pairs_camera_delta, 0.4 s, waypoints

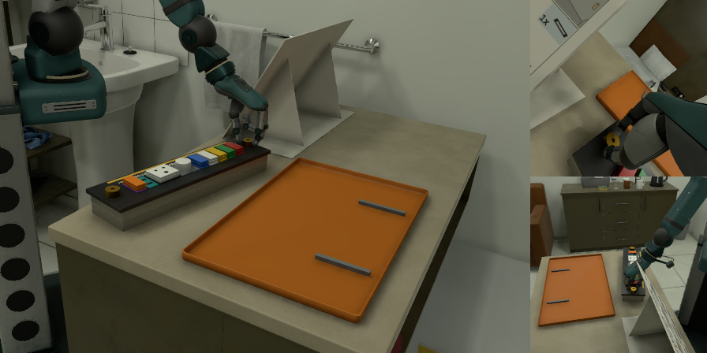R -37 -81 1128, -6 90 42, 94 20 -29, 9, tips 14 30 125, 16 63 125, 6 45 69. Base. Camera 475, 6 -90 -43

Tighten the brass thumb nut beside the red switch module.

position x=+0 y=+0 z=+0 rotation rx=+0.0 ry=+0.0 rz=+0.1 grip=+7 thumb thumb_x=-5 thumb_y=-4 thumb_z=-1 index index_x=+6 index_y=+5 index_z=-1 middle middle_x=+0 middle_y=+0 middle_z=+0
